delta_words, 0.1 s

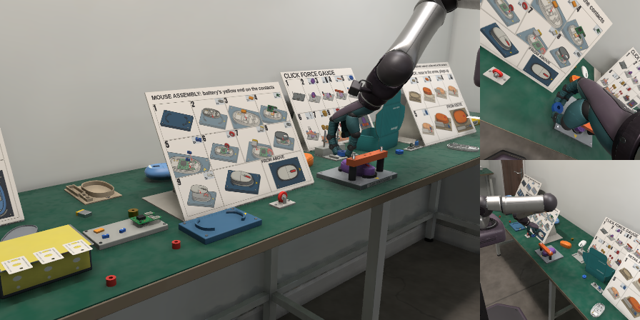R 259 273 1088, 0 100 0, -64 0 77, 18, tips 16 30 124, 23 62 125, 6 63 125, -10 41 58, -21 41 53. Base. Camera 1187, 0 27 96, 100 -1 0

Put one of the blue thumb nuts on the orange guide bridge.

R right 38 up 17 away 58 ccw 1 close 14t502519493i499491497m500490496r499501498l500501498 B500500500
